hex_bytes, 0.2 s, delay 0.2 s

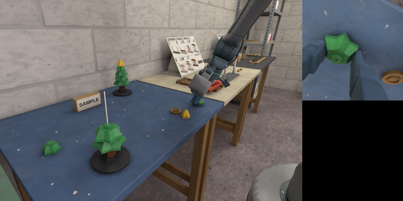R 202 299 726, -31 93 22, -54 2 -84, 45. Camera 1125, 0 38 92, 100 -1 0

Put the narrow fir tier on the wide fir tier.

7319CC6F180E8018218C3
